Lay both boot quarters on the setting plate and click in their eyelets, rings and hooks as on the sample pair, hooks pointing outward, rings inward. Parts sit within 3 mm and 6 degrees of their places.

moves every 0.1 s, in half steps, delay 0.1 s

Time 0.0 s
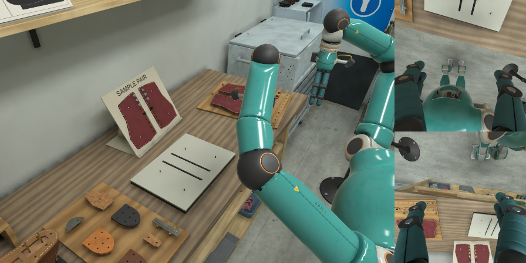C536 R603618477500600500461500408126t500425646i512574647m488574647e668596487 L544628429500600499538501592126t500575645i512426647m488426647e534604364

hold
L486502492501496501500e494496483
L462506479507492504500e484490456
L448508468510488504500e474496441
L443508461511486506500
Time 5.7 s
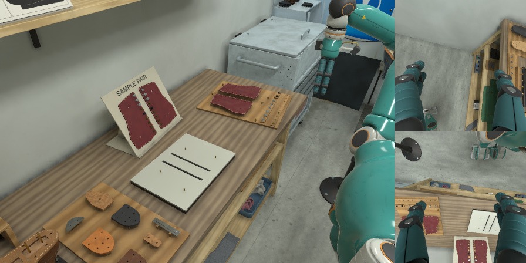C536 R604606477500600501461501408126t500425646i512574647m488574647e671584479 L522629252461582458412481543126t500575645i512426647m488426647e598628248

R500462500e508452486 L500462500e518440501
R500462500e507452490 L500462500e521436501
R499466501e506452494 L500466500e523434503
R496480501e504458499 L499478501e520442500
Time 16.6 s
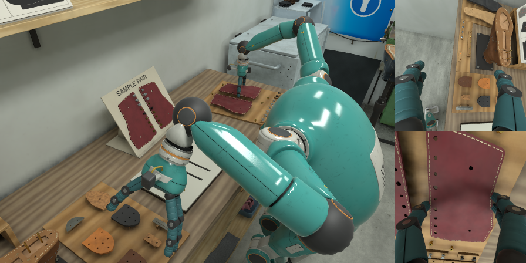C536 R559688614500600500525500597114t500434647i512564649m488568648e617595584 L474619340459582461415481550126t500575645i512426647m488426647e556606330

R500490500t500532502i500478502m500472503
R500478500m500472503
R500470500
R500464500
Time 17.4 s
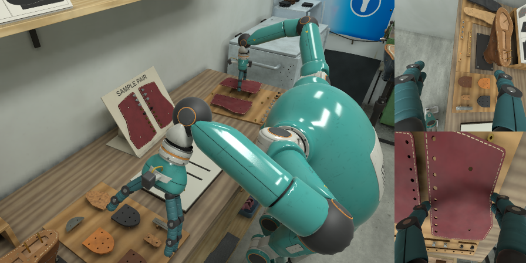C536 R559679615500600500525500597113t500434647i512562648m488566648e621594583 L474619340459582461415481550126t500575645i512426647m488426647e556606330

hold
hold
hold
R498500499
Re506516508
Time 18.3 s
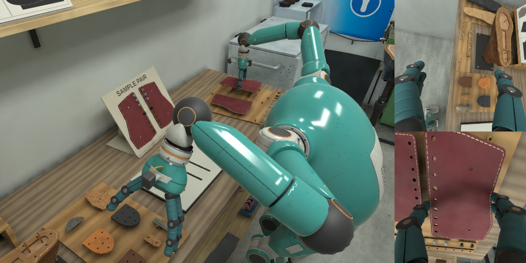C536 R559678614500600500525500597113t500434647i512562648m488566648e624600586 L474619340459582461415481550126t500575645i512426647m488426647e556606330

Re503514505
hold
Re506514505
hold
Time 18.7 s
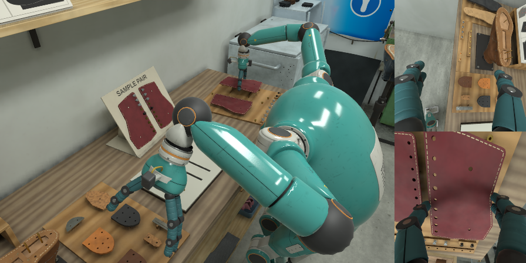C536 R558678614500600500525500597113t500434647i512562648m488566648e625602586 L474619340459582461415482550126t500575645i512426647m488426647e556606330

Re505510504
hold
hold
Re503506503
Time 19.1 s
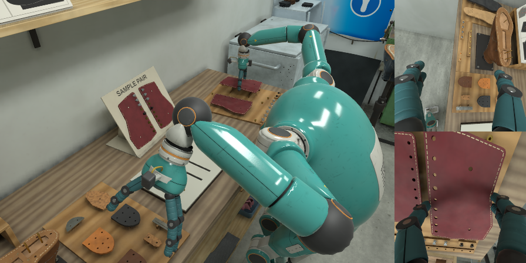C536 R559678615500600500525500597113t500434647i512562648m488566648e626604587 L474619340459582461415482550126t500575645i512426647m488426647e556606330

hold
hold
hold
R500500500
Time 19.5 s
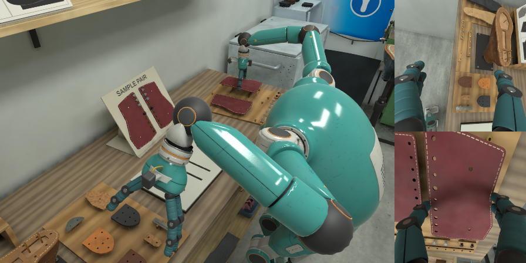C536 R559678615500600500525500597113t500434647i512562648m488566648e626605587 L474619340459582461415482550126t500575645i512426647m488426647e556606330

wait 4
R500498500
R503498500
R503496500500502500500
R503496500500504500500
R506496500
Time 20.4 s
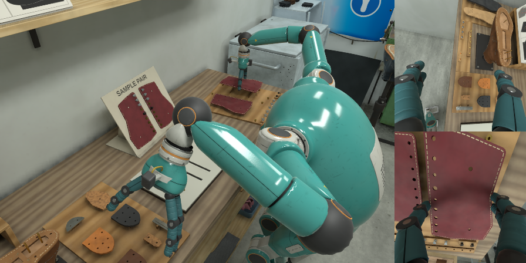C536 R559677615500600500526500597113t500434647i512562648m488566648e626605587 L474619340459582461415482550126t500575645i512426647m488426647e556606330

R506496500500502500500t500531501m500471503
R506494500500504500500
R507494498500506500500
R507496498
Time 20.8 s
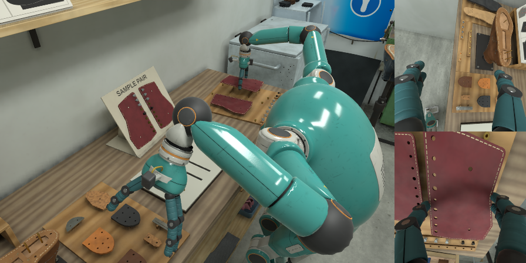C536 R560676614500600500529500596113t500434647i512562649m488566648e628605587 L474619340459582461415482550126t500575645i512426647m488426647e556606330

R505496497500504500500
R505496494500506500500
R504498493500506500500
R502500491500504500500
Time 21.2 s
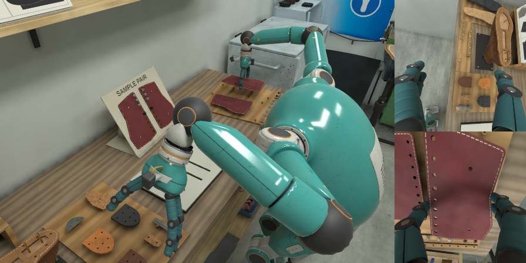C536 R562675613500600500533500594113t500434646i512562649m488566648e630606587 L474619340459582461415482550126t500575645i512426647m488426647e556606330

R502500491500504500500
R499502489500504500500
R497504485500504500500
R496504483500504500500
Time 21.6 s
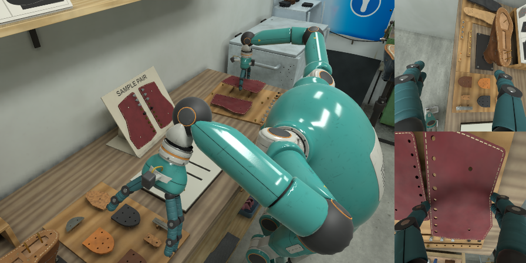C536 R561676611500600500535500594113t500434646i512562649m488566648e631607587 L474619340459582461415482550126t500575645i512426647m488426647e556606330

R493504484e494498500
R493504486498502499500e494496500
R499502492e497494500
R500500494e500500500
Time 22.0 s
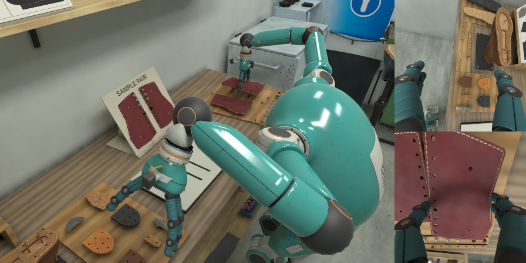C536 R560677608500600499537500593113t500434646i512562649m488566648e630606587 L474619340459582461415482550126t500575645i512426647m488426647e556606330

R493502489e496500502
R482506474e486494498
R473504467e480482496
R473504464e474472494
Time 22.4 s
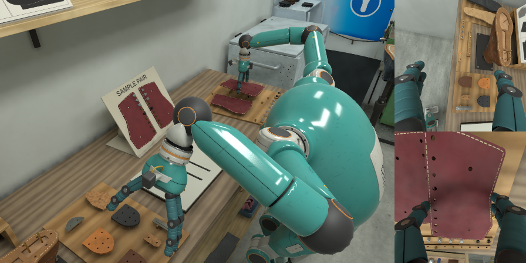C536 R557678603500600499537501593113t500434646i512562649m488566648e628604587 L474619340459582461415481550126t500575645i512426647m488426647e556606330

R475502465502498501500e465446483
R475500468502496501500
R475496468500496500500
R475494468500496500500
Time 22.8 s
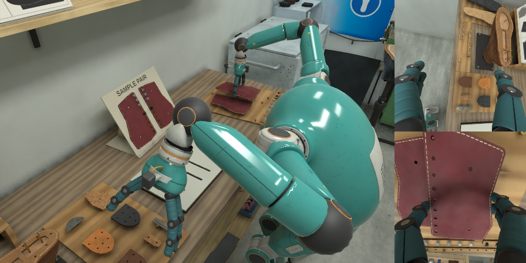C536 R552678597500600500535500594113t500434646i512562649m488566648e622597584 L474619340459582461415482550126t500575645i512426647m488426647e556606330

R478498471500494500500
R479496472499494502500
R479494472499494502500
R480492475500496500500
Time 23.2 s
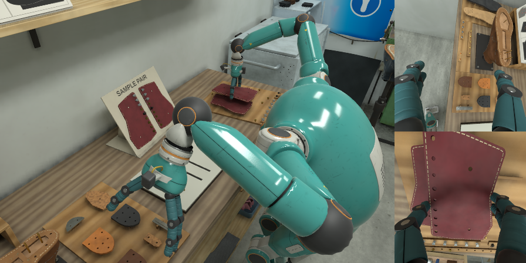C536 R547677590500600500532500595113t500434646i512562649m488566648e616591582 L474619340459582461415482550126t500575645i512426647m488426647e556606330

R483492477500496500500
R485494477500496500500
R486492480500496500500
R487492484500496500500
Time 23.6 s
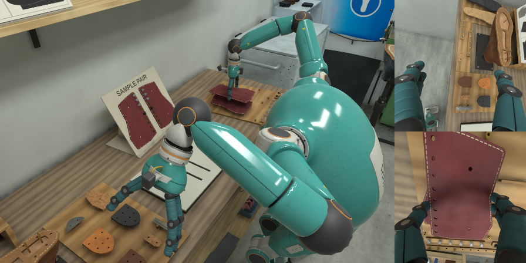C536 R543676585500600500528500596113t500434646i512562649m488566648e611588580 L474619340459582461415482550126t500575645i512426647m488426647e556606330

R490492487500496500500
R492494488
R493494489500498500500
R495496493
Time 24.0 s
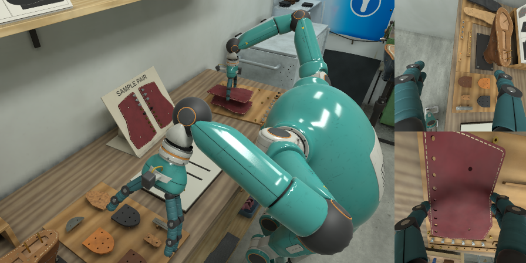C536 R541674582500600500526500596113t500434646i512562649m488566648e610587579 L474619340459582461415482550126t500575645i512426647m488426647e556606330

R497496495499498502500
hold
hold
hold
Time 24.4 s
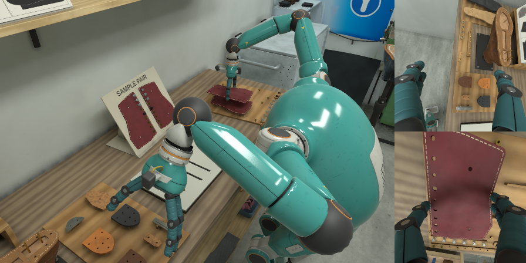C536 R541674581499600500525501597113t500434646i512562649m488566648e609586579 L474619340459582461415482550126t500575645i512426647m488426647e556606330

hold
Re489484488
Re484476481
R503500500501500498500e492484488
R517502501e510496498
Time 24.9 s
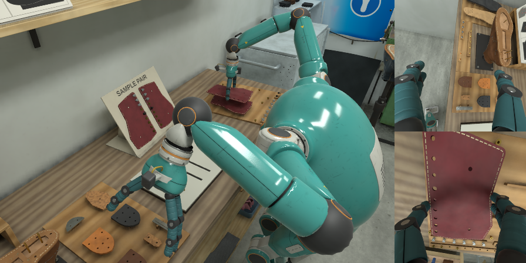C536 R541674581500600500525500597113t500434646i512562649m488566648e608584577 L474619340459582461415481550126t500575645i512426647m488426647e556606330

R533500502e536510510
R556500503e564518515
R571500503500502497500e582532520
R568502500e577536518
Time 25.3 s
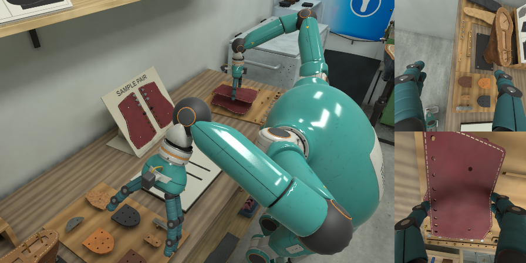C536 R550674582500600500525500597113t500434646i512562649m488566648e616585578 L474619340459582461415482550126t500575645i512426647m488426647e556606330

R557504501e558512500
R551502502e539474476
R552500500500502500500e531452461
R567500502e533444449
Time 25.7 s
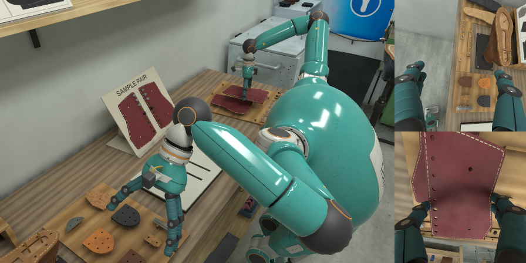C536 R562675582501600500526500597112t500434646i512562649m488566648e629588578 L474619340459582461415481550126t500575645i512426647m488426647e556606330

R591502504e549446437
R590502490500502500500e558468444
R554500462498504499500e550494469
R500502442500504497500e521526513
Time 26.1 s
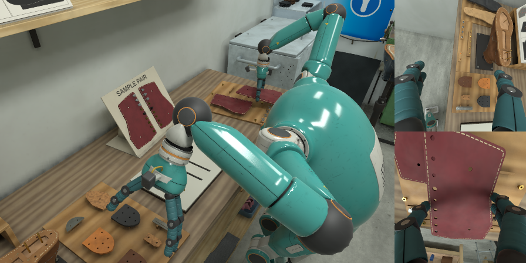C536 R579675580500600500528500596112t500434646i512562649m488566648e639577566 L474619340459582461415481550126t500575645i512426647m488426647e556606330

R448504437e485554558
R422502444
R428502455498502499500
R439500464
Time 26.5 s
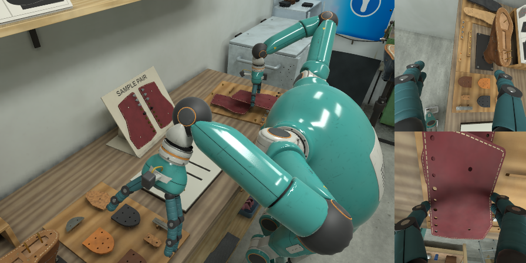C536 R568675568501600500529500596112t500434646i512562649m488566648e637587575 L474619340459582461415482550126t500575645i512426647m488426647e556606330

R444498468500502500500e447644578
R439498464500504500500
R430498459e394632544 Le500500500
R424500454e380594521
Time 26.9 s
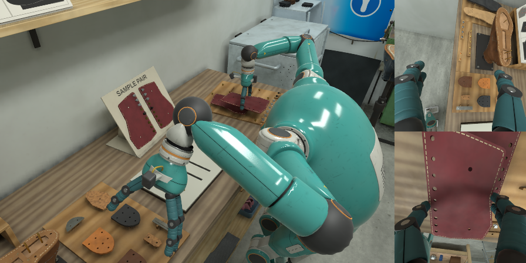C536 R555675560501600499531500595112t500434646i512562649m488566648e624617592 L474619340459582461415482550126t500575645i512426647m488426647e556606330

R413500444500500500500e366566504
R407500439500502500500e367534492
R406498438e377508481
R410498433502502501500e383490471
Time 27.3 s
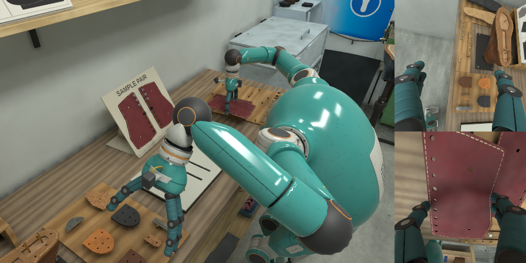C536 R536675548502600500532500595112t500434646i512562649m488566648e596632593 L474619340459582461415482550126t500575645i512426647m488426647e556606330

R416500426e391492465
R424502417499502502500e396488456
R435502410499504502500e404488449
R446500404e407496442
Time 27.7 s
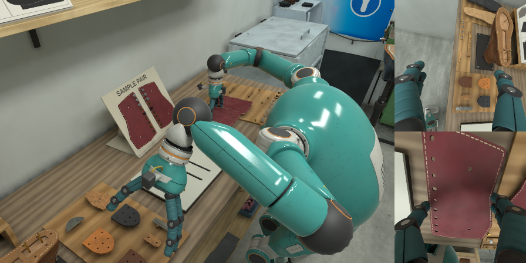C536 R518675531501600500534499594112t500434646i512562649m488566648e571630585 L474619340459582461415482550126t500575645i512426647m488426647e556606330

R458500396499502502500e413504439
R463498392
R467500391499502502500
R467498391e431480420
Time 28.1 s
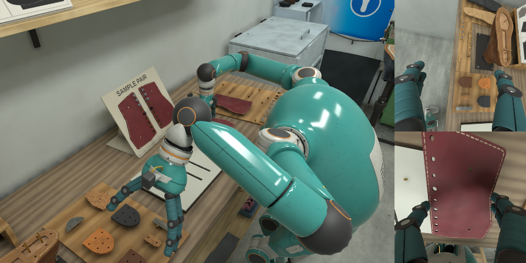C536 R509675509501600500535500594112t500434646i512562649m488566648e551630572 L474619340459582461415482550126t500575645i512426647m488426647e556606330

R466500392500502500500e438470418
R466498398e445480416
R473500411499502502500
R479498432499502502500
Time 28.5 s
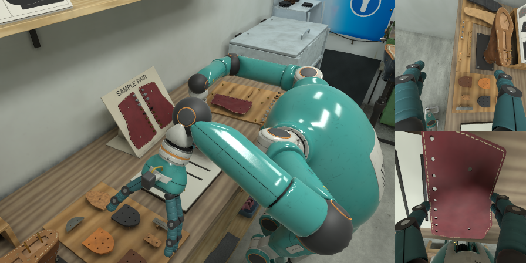C536 R501675486501600500537499593112t500434646i512562649m488566648e537626553 L474619340459582461415482550126t500575645i512426647m488426647e556606330

R488500456
R494504474
R498514487
R501524496
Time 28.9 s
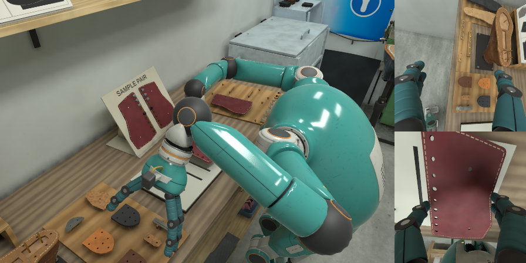C536 R499676477501600500538500593112t500434646i512562649m488566648e532626543 L474619340459582461415482550126t500575645i512426647m488426647e556606330

R500528500
R500524500
R500516500t500532502i500481502
R502508501
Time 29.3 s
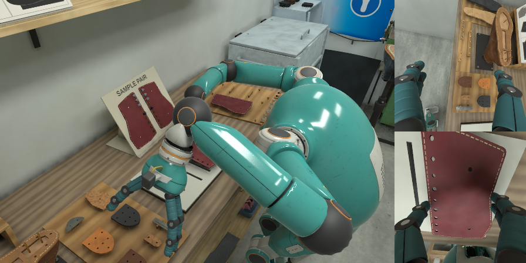C536 R499681477501600500538500593112t500434646i512562649m488566648e532629543 L474619340459582461415482550126t500575645i512426647m488426647e556606330

hold
R499502502
hold
R500500500
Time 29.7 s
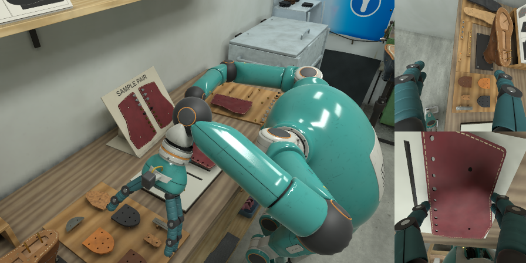C536 R499682477501600500538500593112t500434646i512562648m488566648e532629543 L474619340459582461415481550126t500575645i512426647m488426647e556606330

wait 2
R503502497498502496500
R504508495497502492500
R505512497495500490500
R505514497497500492500
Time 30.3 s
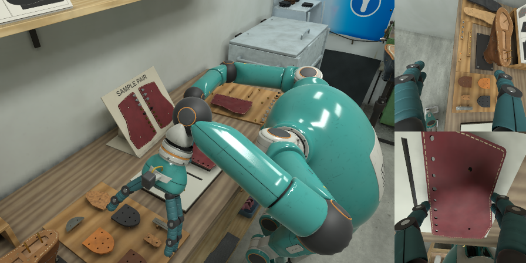C536 R499683476505600498538500592112t500434646i512562648m488566648e532631543 L474619340459582461415482550126t500575645i512426647m488426647e556606330

R504514498
R501512498
R500508500
R499504502
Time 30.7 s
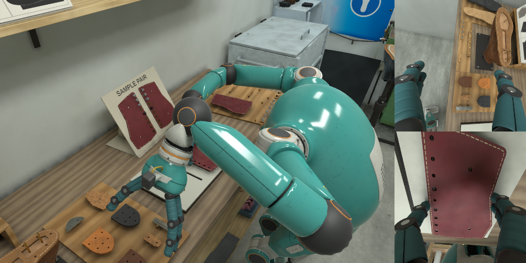C536 R500686476507600497538500592112t500434646i512562648m488566648e532633543 L474619340459582461415482550126t500575645i512426647m488426647e556606330

hold
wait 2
Rt500516503i500490502m500486503
Rt500499500i500500501m500500501
Rt500499500i500502500m500502500
